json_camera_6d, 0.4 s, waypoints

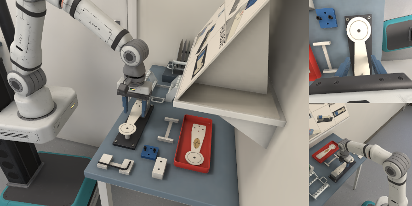R -72 29 790, -5 82 58, -97 -18 16, 56. Camera 553, 4 -82 -57
{"arm": {"position": [-0.072, 0.029, 0.790], "rotation": [-0.237, 0.550, -0.801, -0.970, -0.179, 0.163], "gripper": 0.056}}

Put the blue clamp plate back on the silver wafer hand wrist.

{"arm": {"position": [-0.035, 0.056, 0.744], "rotation": [-0.236, 0.552, -0.799, -0.971, -0.169, 0.170], "gripper": 0.064}}
